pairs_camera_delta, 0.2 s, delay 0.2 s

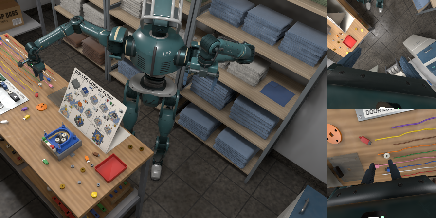R -770 -199 1793, -12 68 73, -79 -51 34, 38. L 152 -106 1254, -13 68 72, 98 19 -1, 110. Base. Camera 2206, 12 -68 -72

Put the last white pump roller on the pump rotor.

R: position x=-20 y=+11 z=+37 rotation rx=+1.2 ry=-8.0 rz=-7.8 | L: position x=+0 y=+1 z=+0 rotation rx=+0.0 ry=+0.0 rz=+0.0 | base forward=+0 left=+0 turn_left=+0.0
